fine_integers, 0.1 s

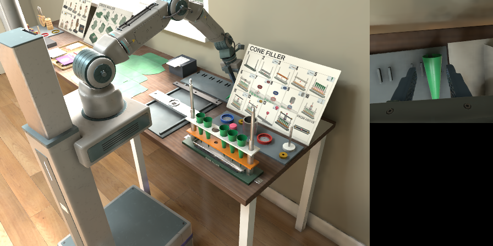R 735 -140 57, 21 -27 -94, -13 -96 24, 46. Base. Camera -469 -913 832, 59 57 -58, 66 -75 -7
73460,-13988,5700,28595,-1519,3326,4589,0,0,0

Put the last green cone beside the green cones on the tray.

75310,-14810,4186,28592,-1503,3367,4589,2,-8,0
